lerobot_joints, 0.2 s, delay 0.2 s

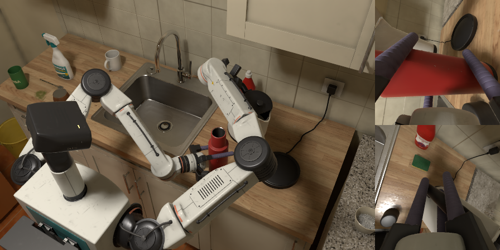R joints 117 33 73 87 49 90 -44, 788 -184 292, 59 -18 -78, 75 -24 62, 35. L joints 110 3 60 118 -22 77 42, 542 -249 182, 73 -66 -17, -44 -27 -86, 103. Torso joints 787. Camera -250 -617 1328, 56 38 -74, 50 -86 -6
{"right_j1.pos": 117.4, "right_j2.pos": 33.4, "right_j3.pos": 72.7, "right_j4.pos": 87.4, "right_j5.pos": 49.5, "right_j6.pos": 90.3, "right_j7.pos": -44.1, "right_grip.pos": 30, "left_j1.pos": 109.6, "left_j2.pos": 2.7, "left_j3.pos": 59.5, "left_j4.pos": 117.7, "left_j5.pos": -21.8, "left_j6.pos": 76.6, "left_j7.pos": 41.9, "left_grip.pos": 89, "t1.pos": 787.4}

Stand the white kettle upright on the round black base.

{"right_j1.pos": 116.5, "right_j2.pos": 36.9, "right_j3.pos": 65.9, "right_j4.pos": 88.1, "right_j5.pos": 47.3, "right_j6.pos": 92.1, "right_j7.pos": -51.2, "right_grip.pos": 22, "left_j1.pos": 114.1, "left_j2.pos": 13.0, "left_j3.pos": 57.0, "left_j4.pos": 123.8, "left_j5.pos": -23.7, "left_j6.pos": 71.8, "left_j7.pos": 42.1, "left_grip.pos": 81, "t1.pos": 788.1}
